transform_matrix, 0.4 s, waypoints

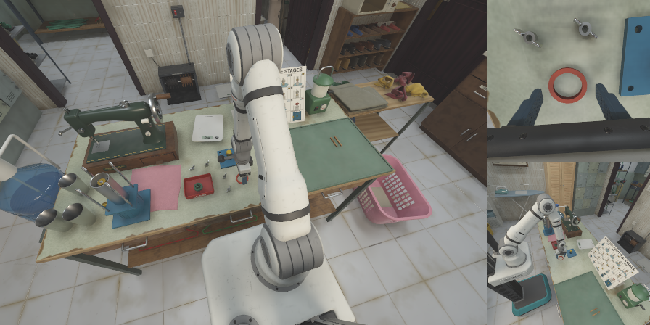R 455 -7 37, 0 0 -100, 100 -4 0, 75. Base. Camera -7 128 801, 56 -17 -81, -30 -96 0
matrix: 0.038 0.999 -0.004 0.455 0.999 -0.038 0.001 -0.007 0.001 -0.004 -1.000 0.037; gripper: 0.075
base: 0.000 0.000 0.000

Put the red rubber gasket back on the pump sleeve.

matrix: 0.038 0.999 -0.004 0.454 0.999 -0.038 0.001 -0.006 0.001 -0.004 -1.000 0.018
